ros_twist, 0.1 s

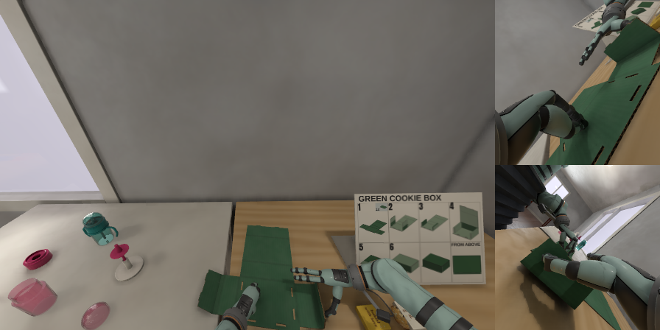R 447 -155 791, 4 47 -88, 8 88 47, 81, tips 78 27 78, 22 120 82, 3 129 85. L 413 23 773, 47 -17 -86, -81 30 -50, 0, tips 10 -40 102, 17 -38 104, 4 -41 105. Base. Camera 158 10 1383, 87 11 -48, 12 -99 -2

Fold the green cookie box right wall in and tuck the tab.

right_twist: {linear: {x: 0.021, y: -0.007, z: 0.027}, angular: {x: -0.09, y: -0.63, z: 0.00}}
right_gripper: {position: 0.081}
right_thumb: {thumb_x: 0.000, thumb_y: 0.000, thumb_z: 0.000}
right_index: {index_x: 0.000, index_y: 0.000, index_z: 0.000}
right_middle: {middle_x: 0.000, middle_y: 0.000, middle_z: 0.000}
left_twist: {linear: {x: 0.000, y: 0.000, z: 0.000}, angular: {x: 0.00, y: 0.00, z: 0.00}}
left_gripper: {position: 0.000}
left_thumb: {thumb_x: 0.000, thumb_y: 0.000, thumb_z: 0.000}
left_index: {index_x: 0.000, index_y: 0.000, index_z: 0.000}
left_middle: {middle_x: 0.000, middle_y: 0.000, middle_z: 0.000}
cmd_vel: {linear: {x: 0.000, y: 0.000}, angular: {z: 0.00}}
